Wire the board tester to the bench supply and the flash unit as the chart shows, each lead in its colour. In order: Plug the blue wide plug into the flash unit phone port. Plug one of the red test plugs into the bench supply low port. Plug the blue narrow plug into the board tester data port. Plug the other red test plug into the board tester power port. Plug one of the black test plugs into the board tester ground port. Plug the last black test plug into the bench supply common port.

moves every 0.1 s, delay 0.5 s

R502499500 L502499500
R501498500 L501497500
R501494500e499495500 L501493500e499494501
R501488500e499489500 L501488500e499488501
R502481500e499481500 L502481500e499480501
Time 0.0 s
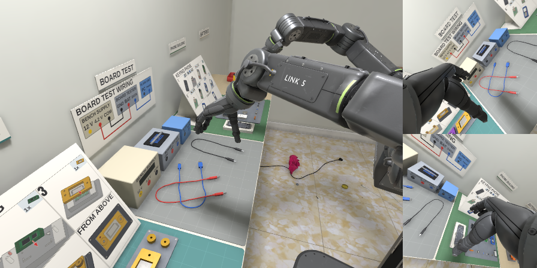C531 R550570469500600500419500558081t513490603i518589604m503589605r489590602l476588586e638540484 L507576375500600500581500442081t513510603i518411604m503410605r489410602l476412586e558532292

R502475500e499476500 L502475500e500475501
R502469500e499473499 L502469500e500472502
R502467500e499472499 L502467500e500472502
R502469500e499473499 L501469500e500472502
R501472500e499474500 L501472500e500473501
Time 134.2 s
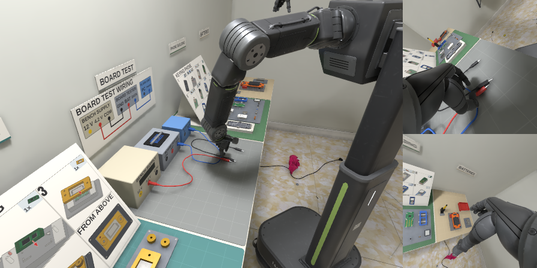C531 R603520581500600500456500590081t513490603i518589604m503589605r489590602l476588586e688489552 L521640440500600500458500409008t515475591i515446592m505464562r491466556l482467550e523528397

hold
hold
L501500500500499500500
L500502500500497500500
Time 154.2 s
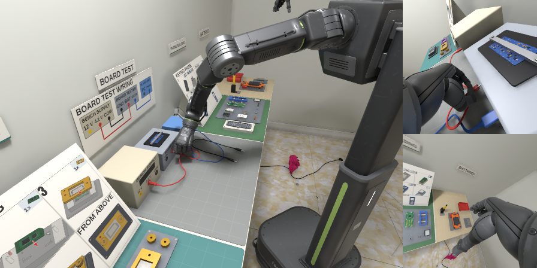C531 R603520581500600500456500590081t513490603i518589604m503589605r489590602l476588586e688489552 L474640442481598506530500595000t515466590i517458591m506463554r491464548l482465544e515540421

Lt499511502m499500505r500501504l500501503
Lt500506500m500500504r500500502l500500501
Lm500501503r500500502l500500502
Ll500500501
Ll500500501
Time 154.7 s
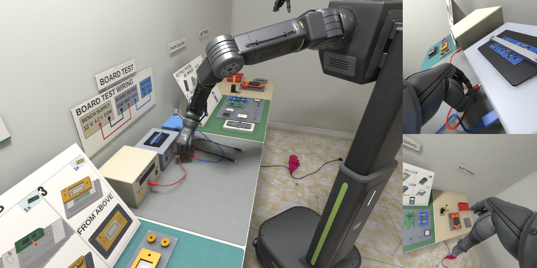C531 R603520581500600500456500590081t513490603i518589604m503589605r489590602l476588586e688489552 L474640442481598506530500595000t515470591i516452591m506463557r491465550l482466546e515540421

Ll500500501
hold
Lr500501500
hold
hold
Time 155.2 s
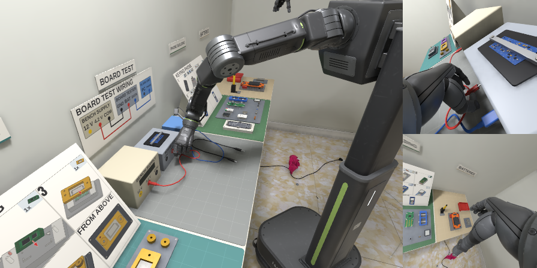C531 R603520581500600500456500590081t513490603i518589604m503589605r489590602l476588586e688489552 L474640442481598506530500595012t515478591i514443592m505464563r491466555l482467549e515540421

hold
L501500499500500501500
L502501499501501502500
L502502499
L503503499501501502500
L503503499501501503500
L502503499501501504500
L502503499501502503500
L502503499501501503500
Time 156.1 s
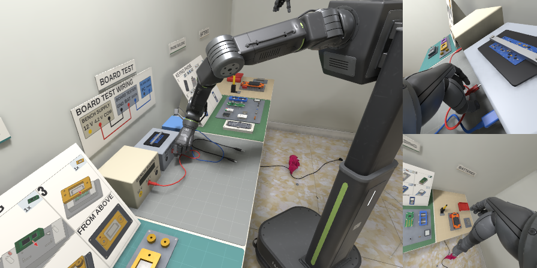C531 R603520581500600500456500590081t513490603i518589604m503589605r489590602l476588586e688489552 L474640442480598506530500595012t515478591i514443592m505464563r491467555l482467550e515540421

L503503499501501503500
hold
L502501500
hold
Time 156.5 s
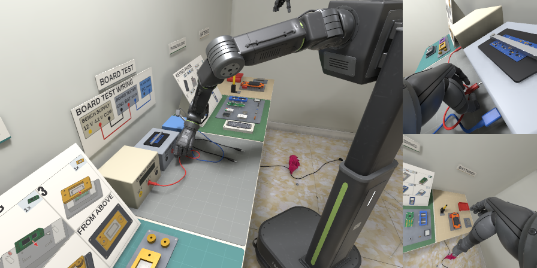C531 R603520581500600500456500590081t513490603i518589604m503589605r489590602l476588586e688489552 L474642442477597508531500595012t515478591i514443592m505464563r491467555l482467550e515541421

hold
hold
hold
hold
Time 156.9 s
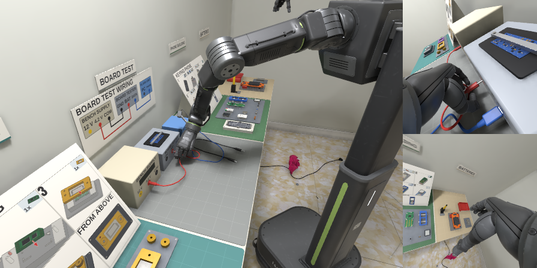C531 R603520581500600500456500590081t513490603i518589604m503589605r489590602l476588586e688489552 L474643442474596509533500595012t515478591i514443592m505464563r491467555l482467550e515541421

hold
L501498499
hold
L501497500
L501497500
Lt500495500i500505500
hold
Li501505500
Li501505500
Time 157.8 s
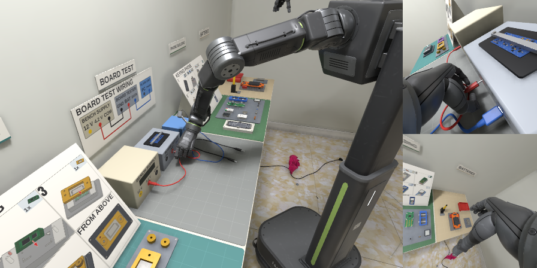C531 R603520581500600500456500590081t513490603i518589604m503589605r489590602l476588586e688489552 L474643442474596509533500595012t515478591i514443592m505464563r491467555l482467550e515542421

Lt500499500i501505500
Lt500498500i500505500
Lt500498500i500505500
L501499500t500501499i500502499
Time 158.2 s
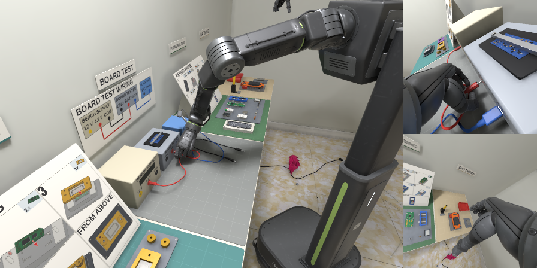C531 R603520581500600500456500590081t513490603i518589604m503589605r489590602l476588586e688489552 L474643442474596509533500595008t515475591i515446592m505464563r491467555l482467550e515541421

Lt500498498i501504498m500500499r500500499l500500499
Lt500495497i501506496m500500497r500500497l500500498
Li501505497l501500498
Lt501494498i501506497m500500497l501500498
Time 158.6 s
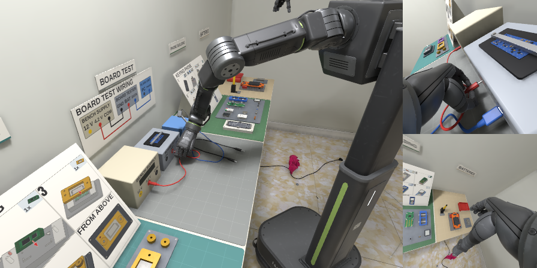C531 R603520581500600500456500590081t513490603i518589604m503589605r489590602l476588586e688489552 L474643442474596509533500595003t515473591i516451592m505464563r491467555l482467550e515541421

Lm500500497r500500498l501500498
Lr500500498
Lm500500497r500500498l500500498
hold
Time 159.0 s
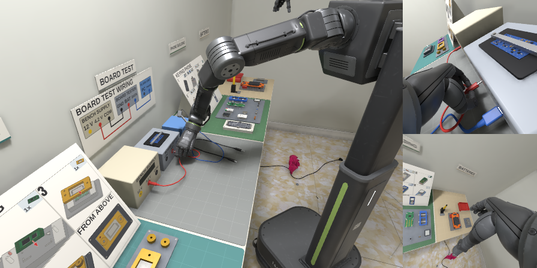C531 R603520581500600500456500590081t513490603i518589604m503589605r489590602l476588586e688489552 L474643442474596509533500595002t515473590i516453592m505464561r492467554l482467549e515541421

Lm500500497r500500498l500500498
hold
Lt501493497i502507496r500499498l500499498
L501498500499501499500t501489495i502511494m500499499
L500498500499501497500i502511493m500499499
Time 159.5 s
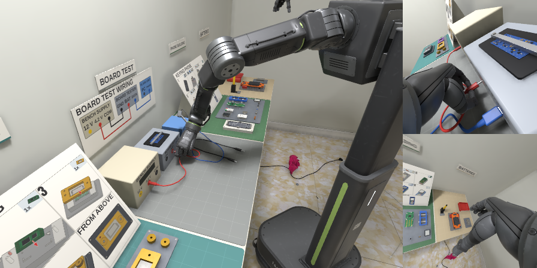C531 R603520581500600500456500590081t513490603i518589604m503589605r489590602l476588586e688489552 L474643442474596509533500595001t515472590i516453592m505463556r492467551l482467546e515541421

L499497500499500495500t501488495i501512493r500499499l500499499
L499497501499500495500
L500497501498500495500r500499499
L500498500498500495500r500499499
L499498500
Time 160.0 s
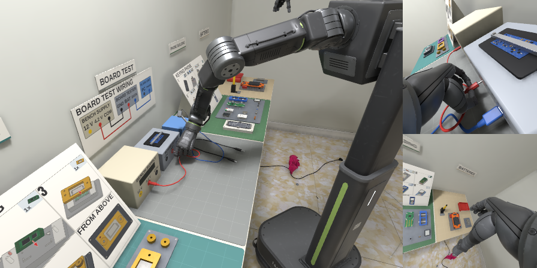C531 R603520581500600500456500590081t513490603i518589604m503589605r489590602l476588586e688489552 L474643442475596509533500594001t515471590i517454592m505463554r492466548l482466544e515541421

L499499501
L499499501
L499499501
L498499501
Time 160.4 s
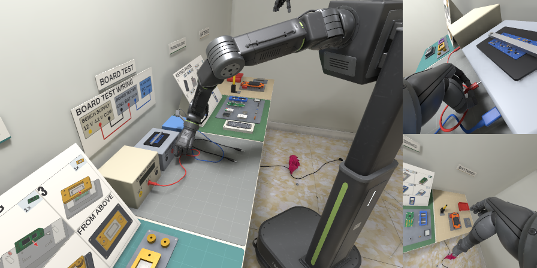C531 R603520581500600500456500590081t513490603i518589604m503589605r489590602l476588586e688489552 L474642442481598507533500594000t514471590i516453592m505462553r492465547l482465543e515541422

hold
L499499501
L499499501
hold
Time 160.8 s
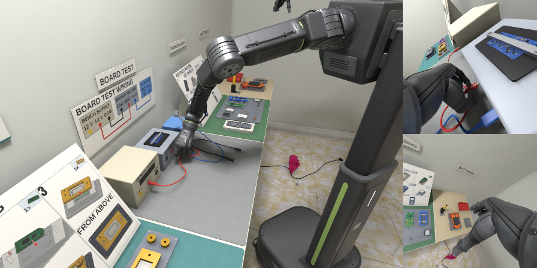C531 R603520581500600500456500590081t513490603i518589604m503589605r489590602l476588586e688489552 L474642442483598506533500594000t514471590i516453592m505462553r492464547l482465543e515541422

L498499501
L498499502
hold
L498499502
hold
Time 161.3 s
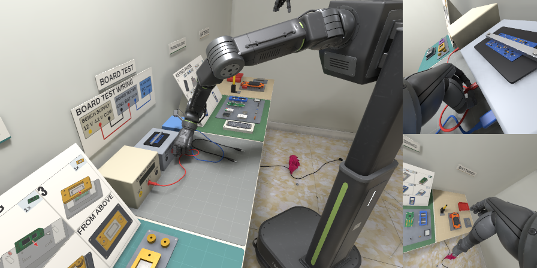C531 R603520581500600500456500590081t513490603i518589604m503589605r489590602l476588586e688489552 L473642442483598506533500594000t514471590i516453592m505462553r492464547l482465543e515541422

L498500502
L497500502
Lt504489495
L497499501
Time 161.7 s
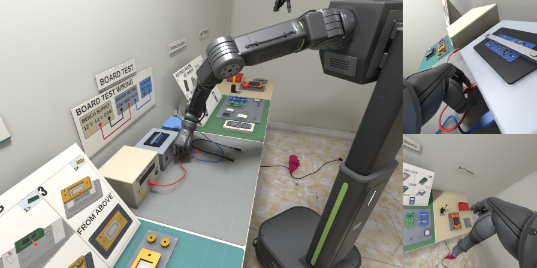C531 R603520581500600500456500590081t513490603i518589604m503589605r489590602l476588586e688490552 L473642443483598506533500594000t513471590i516453592m505462553r492464547l482465543e515541423

L496499502
hold
L496500502
hold
L498499501
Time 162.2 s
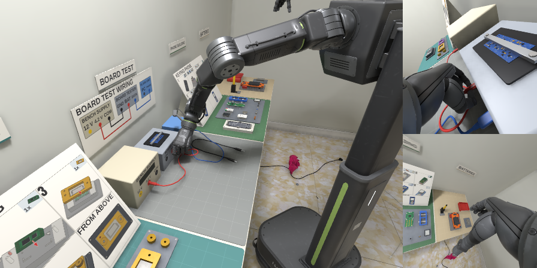C531 R603520581500600500456500590081t513490603i518589604m503589605r489590602l476588586e688490552 L472642443483598506533500595000t513471590i516453592m505462553r492464547l482465543e515542423

L498499501
hold
hold
hold
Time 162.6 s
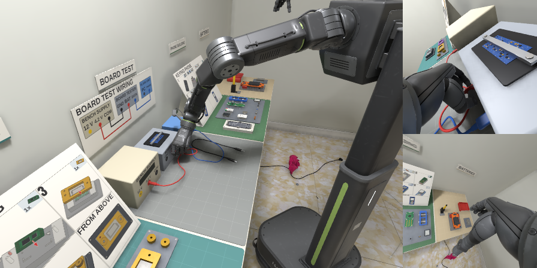C531 R603520581500600500456500590081t513490603i518589604m503589605r489590602l476588586e688490552 L472642443483598506533500594000t514471590i516453592m505462553r492464547l482465543e515542424

L499499501
L500499500t503490496
L501499500
L502499499
L502500499
L503499499
hold
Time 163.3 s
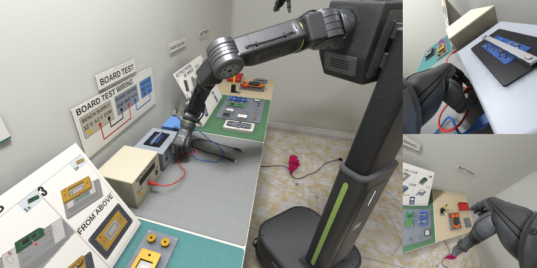C531 R603520581500600500456500590081t513490603i518589604m503589605r489590602l476588586e688490552 L472642443483598506533500594000t514471590i516453592m505462553r492464547l482465543e515542424

Lt502491496i502511493
hold
hold
hold
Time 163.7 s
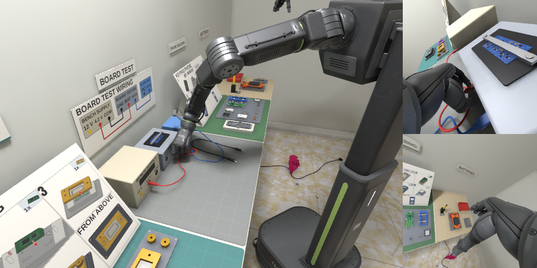C531 R603520581500600500456500590081t513490603i518589604m503589605r489590602l476588586e688490552 L472642443483598506533500594000t515471590i516453592m505462553r492464547l482465543e515542423

hold
hold
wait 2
L503499499
hold
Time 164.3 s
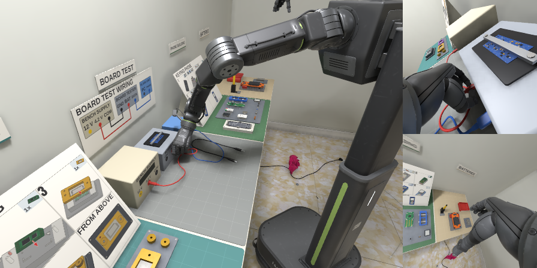C531 R603520581500600500456500590081t513490603i518589604m503589605r489590602l476588586e688489552 L472642443483598506533500594001t516471590i516454592m505462553r492464547l482465543e515541423

L504499499
L504499499
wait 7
L503499499
L502499499
L501499499
Lt500493498i502509495
Lt500498499i500503498
Lt500501500i499500500
L501499500i497499500
Lt500501500i499498500
Lt500502499i499498499
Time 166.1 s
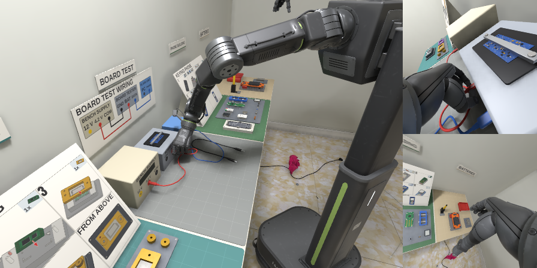C531 R603520581500600500456500590081t513490603i518589604m503589605r489590602l476588586e689489552 L472642443483598506533500594001t516471590i516454592m505462553r492464547l482465543e515541423

Lt500506501i499493499m500500501r500501501l500500501
Lt499508500i499490499m500501505r500502503l500500502
Lt498505500i499492500m500501506r500501505l500501503
Lt498501499m500501506l501502505
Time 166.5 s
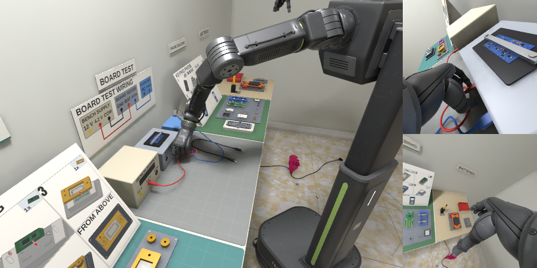C531 R603520581500600500456500590081t513490603i518589604m503589605r489590602l476588586e688489552 L472642443483598506533500594003t516473591i516453592m505462553r492464547l482465543e515541423

Lt499499500m500500504r500500502l500501503
Lm500500503r500500503
Ll500500501
Lr500500503l501501502
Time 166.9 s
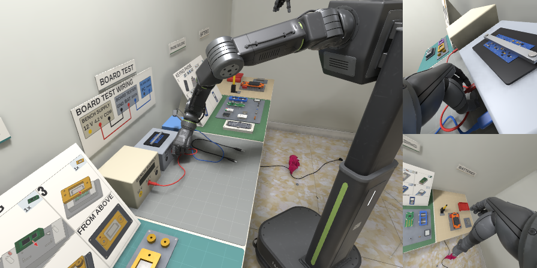C531 R603520581500600500456500590081t513490603i518589604m503589605r489590602l476588586e688489552 L472642443483598506533500594011t516478591i515446591m505463555r492466548l482465544e515541423

hold
Ll500500501
Ll500500501
L501498500
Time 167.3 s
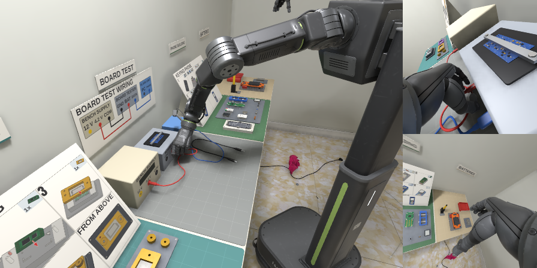C531 R603520581500600500456500590081t513490603i518589604m503589605r489590602l476588586e688489552 L472642443483598506533500594014t514479591i514442591m505464561r492466552l482466548e515541423

L502496500
L502494500
L502492499
L503492499
L503491499
L504491499
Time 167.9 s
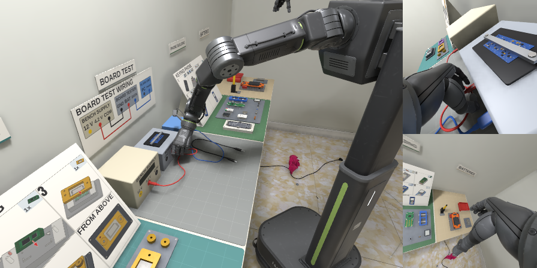C531 R603520581500600500456500590081t513490603i518589604m503589605r489590602l476588586e688489552 L472642443483598506533500594014t514479591i514442591m505464562r492466555l482467550e515541423

L504490499
L505490499500499500500
L506490499500497500500
L507490499500493500500
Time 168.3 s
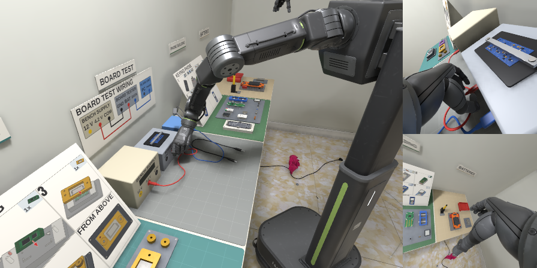C531 R603520581500600500456500590081t513490603i518589604m503589605r489590602l476588586e688489552 L473640443483598506533500594014t514479591i514442591m505464562r492466555l482467550e515540421

L509490500500489500500
L509490500500485500500
L510491500500482500500
L511492499500481500500
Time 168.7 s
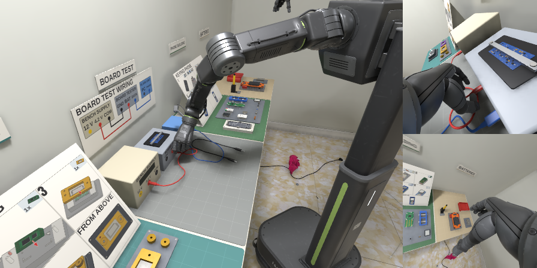C531 R603520581500600500456500590081t513490603i518589604m503589605r489590602l476588586e688489552 L474636443483598506532500595014t514479591i514442591m505464562r492466555l482467550e515538419

L512493499500481500500
L513493499500480500500
L514494500500480500500e497496509
L515494500500479500500e496493512
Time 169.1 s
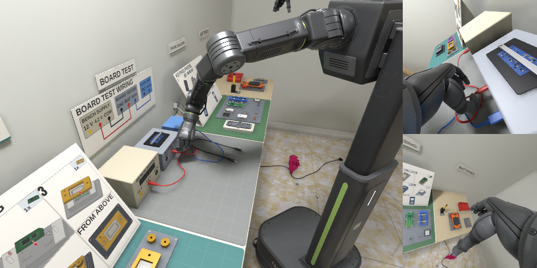C531 R603520581500600500456500590081t513490603i518589604m503589605r489590602l476588586e688489552 L476633442482598504519500598014t514479591i514442591m505464562r492466555l482467550e515537418

L515494500499479500500e496491513
L515494499499478500500e496492512
L515495499499478500500
L515495500500478500500e497494509
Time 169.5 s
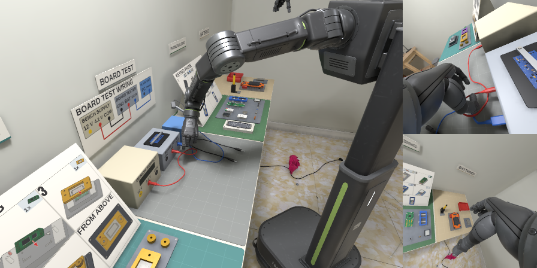C531 R603520581500600500456500590081t513490603i518589604m503589605r489590602l476588586e688489552 L480631442482598500496499600014t514479591i514442591m505464562r492466555l482467550e515537419

L516496500500478500500
L516496500500477500500
L516497499500477500500e499498504
L516498499500477500500
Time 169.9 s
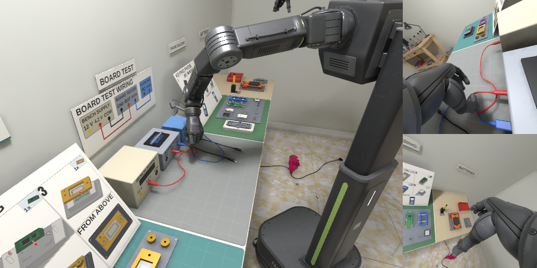C531 R603520581500600500456500590081t513490603i518589604m503589605r489590602l476588586e688489552 L485630442482598495471500596014t514479591i514442591m505464562r492466555l482467550e514535422

L517498500500477500500
L517499499500476500500
L517499500500476500500
L517499500500476500500
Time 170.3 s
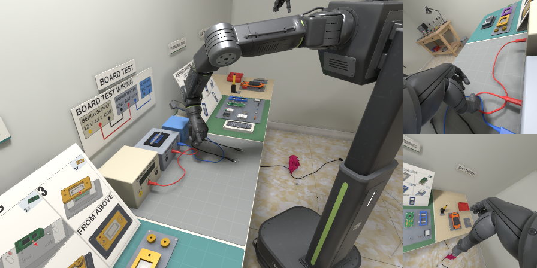C531 R603520581500600500456500590081t513490603i518589604m503589605r489590602l476588586e688490552 L490628442484598490447500585014t514479591i514442591m505464562r492466555l482467550e513533424

L517499500500476500500
L517499500500476500500
L517500500500476500500
L517500500500477499500
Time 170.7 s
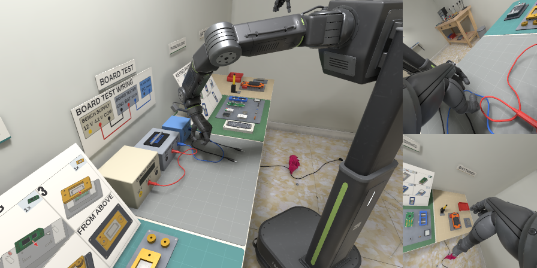C531 R603520581500600500456500590081t513490603i518589604m503589605r489590602l476588586e688489552 L495628441487598486426499567014t514479591i514442591m505464562r492466555l482467550e513532423

L517501499500477499500
L516501499500476500500t500499500i500501500
L516501500500476500500t500495499i500504499m500500499r500500499l500500499
L516502500500477500500t500499500i500501500m500500501r500500501l500500499
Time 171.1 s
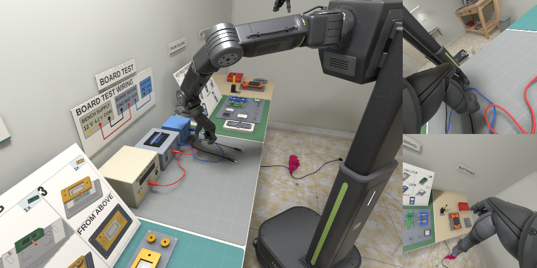C531 R603520581500600500456500590081t513490603i518589604m503589605r489590602l476588586e688489552 L501628441491598482410499543014t514479591i514442591m505464562r492466555l482467550e514533421

L516502500500477500500t501495498i501504498m500500499r500500499
L515503500500477500500t500501500i500500501m500500501r500500501l500500501
L515503500500477500500t500499499i500503499r499500500l501500500
L515503499500478500500t500502501i500499501r500500501l500500501
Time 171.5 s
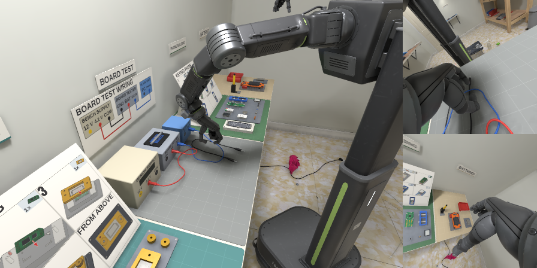C531 R603520581500600500456500590081t513490603i518589604m503589605r489590602l476588586e688489552 L506629441496598480401500516013t514479591i514442591m505464562r492466555l482467550e515532417

L515503499500478500500
L514504500501479500500t500501501
L514504500501479500500
L514505500500479500500
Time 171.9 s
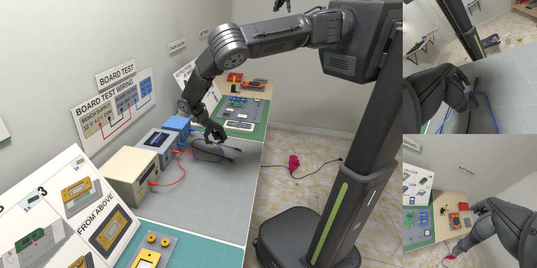C531 R603520581500600500456500590081t513490603i518589604m503589605r489590602l476588586e688489552 L511630441502598480401499489009t515476590i515445591m505464562r492466555l482467550e516532413

L513505499500480500500
L513505499500480500500
L512505499501481500500
L511506500501481500500
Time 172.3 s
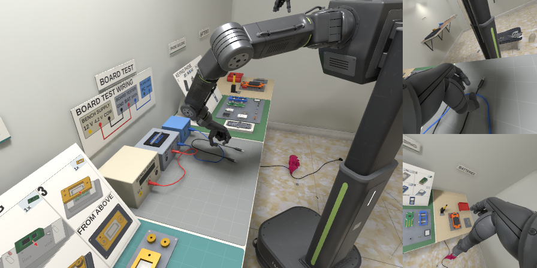C531 R603520581500600500456500590081t513490603i518589604m503589605r489590602l476588586e688489552 L516632441507598481407499464010t515477590i515444591m505464562r492466556l482467550e517531408

L510507499500482500500
L509507499500483500500
L509507499500483500500
L508507499500485500500
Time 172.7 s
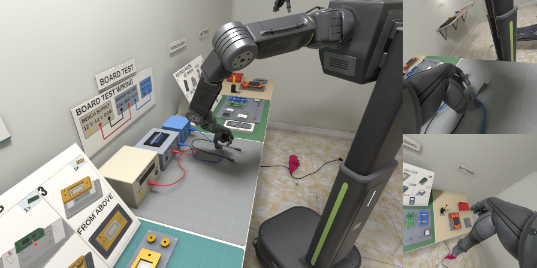C531 R603520581500600500456500590081t513490603i518589604m503589605r489590602l476588586e688489552 L521634441511598483418499442010t515477591i515444591m505464562r492466556l482467550e519530405

L508507499500488500500
L507507500501492500500
L506507500
L504507500
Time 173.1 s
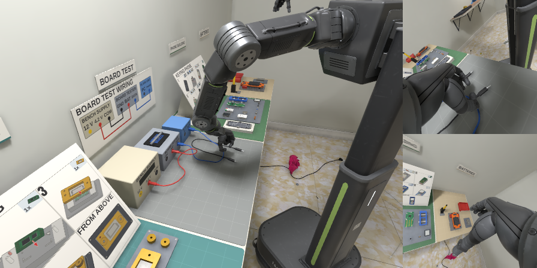C531 R603520581500600500456500590081t513490603i518589604m503589605r489590602l476588586e688489552 L524636441515598486432499426010t515477591i515444591m505464562r492466556l482467550e520530403

L503507500
L503507500
L502506499
L502504499
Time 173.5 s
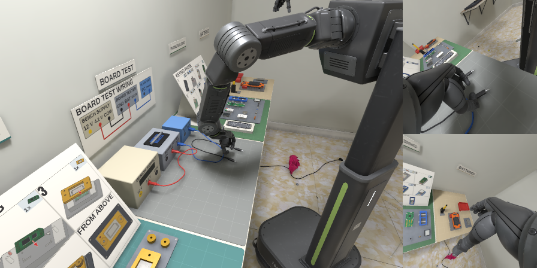C531 R603520581500600500456500590081t513490603i518589604m503589605r489590602l476588586e688489552 L526639441517598488443500418010t515477591i515444591m505464562r492466556l482467550e520530402

hold
hold
L501500500
hold
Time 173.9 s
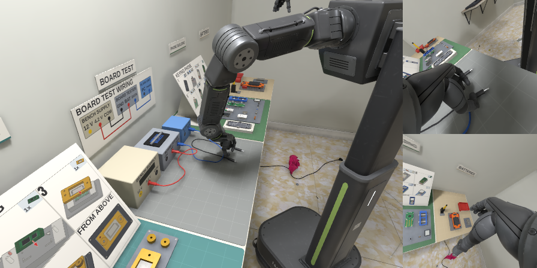C531 R603520581500600500456500590081t513490603i518589604m503589605r489590602l476588586e688489552 L527642441517598489444500417010t515477591i515444591m505464562r492466556l482467550e519531405

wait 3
L501501500500501500500
L501504500500502500500
L501506500499503500500
L501507501499503500500
